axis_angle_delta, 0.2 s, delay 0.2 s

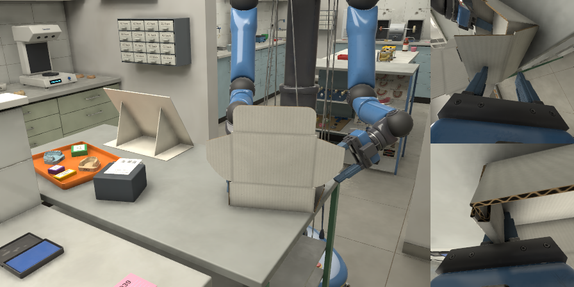R 638 -124 23, 41 2 -91, -8 100 -1, 13. L 597 150 100, 47 -74 -48, -4 53 -85, 61. Base. Camera 1575 103 526, -90 -27 -35, -28 96 -2

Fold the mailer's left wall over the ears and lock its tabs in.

right position: 0.0 0.0 -0.9; rotation: -0.99 -0.13 0.05 1.2; gripper: 0.0
left position: 0.2 -0.2 -0.1; rotation: 0.77 0.36 -0.53 0.1; gripper: 6.0
base: 0.0 0.0 0.0
